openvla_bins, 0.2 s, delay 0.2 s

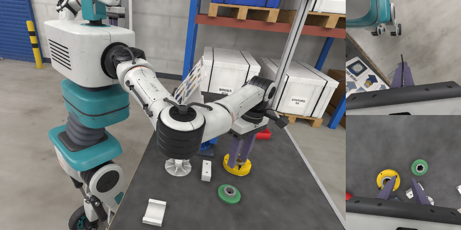R 217 153 683, -8 87 49, -82 22 -53, 52. L -311 -391 1080, -8 88 47, -80 -34 49, 4. Base. Camera 526, 8 -88 -48

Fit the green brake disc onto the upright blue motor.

120 138 114 128 128 128 103 128 128 128 128 128 128 1 128 128 128
